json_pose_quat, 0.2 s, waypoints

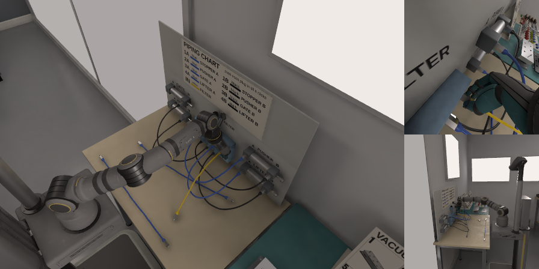R 643 -156 127, 27 36 -89, -1 -93 -38, 7, tips 10 30 104, 18 50 105, 3 49 105. Base. Camera 108 -642 1058, 43 50 -75, 76 -65 1
{"arm": {"position": [0.643, -0.156, 0.127], "rotation": [0.191, -0.972, 0.029, -0.135], "gripper": 0.007, "thumb": [0.010, 0.030, 0.104], "index": [0.018, 0.050, 0.105], "middle": [0.003, 0.049, 0.105]}, "base": [0.000, 0.000, 0.000]}

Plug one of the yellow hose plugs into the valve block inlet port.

{"arm": {"position": [0.649, -0.153, 0.128], "rotation": [0.191, -0.972, 0.026, -0.137], "gripper": 0.000, "thumb": [0.018, 0.062, 0.086], "index": [0.016, 0.028, 0.094], "middle": [0.004, 0.038, 0.099]}}
